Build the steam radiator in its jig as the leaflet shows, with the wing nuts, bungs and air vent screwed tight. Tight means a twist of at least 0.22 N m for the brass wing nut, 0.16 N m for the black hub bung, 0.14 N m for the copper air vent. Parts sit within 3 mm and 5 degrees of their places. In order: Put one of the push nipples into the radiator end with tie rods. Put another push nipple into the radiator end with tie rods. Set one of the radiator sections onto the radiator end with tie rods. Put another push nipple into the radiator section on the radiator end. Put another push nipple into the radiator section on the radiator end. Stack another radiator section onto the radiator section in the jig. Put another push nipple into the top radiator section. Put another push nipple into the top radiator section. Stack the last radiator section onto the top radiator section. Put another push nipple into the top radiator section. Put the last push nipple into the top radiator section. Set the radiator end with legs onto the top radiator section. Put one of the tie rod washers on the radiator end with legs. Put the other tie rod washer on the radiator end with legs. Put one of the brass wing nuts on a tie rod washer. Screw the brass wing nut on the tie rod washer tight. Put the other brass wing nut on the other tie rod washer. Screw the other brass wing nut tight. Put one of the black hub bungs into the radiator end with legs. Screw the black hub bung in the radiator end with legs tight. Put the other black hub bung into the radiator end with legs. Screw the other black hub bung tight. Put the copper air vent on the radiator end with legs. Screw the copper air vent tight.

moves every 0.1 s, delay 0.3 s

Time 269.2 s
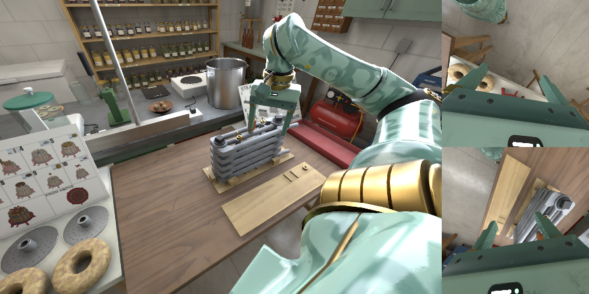C540 R533571355500600500407500536080e597543333 L392576199500600500431500428110e404549134 E454540

hold
hold
hold
hold
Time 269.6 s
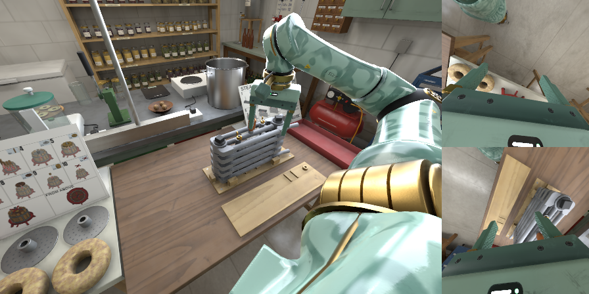C540 R533571355500600500407500536080e597543333 L392576199500600500431500428110e404549134 E454540

done
